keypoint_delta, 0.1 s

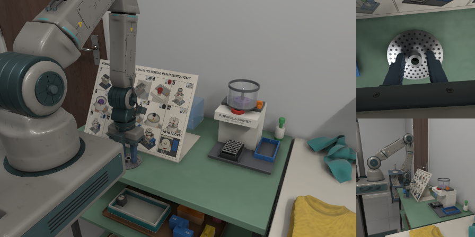R -168 566 777, 0 100 0, 89 0 -46, 34. Base. Camera 582, 0 47 88, 100 0 0

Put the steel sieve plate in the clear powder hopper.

R500499500505501498496501503 B500500500
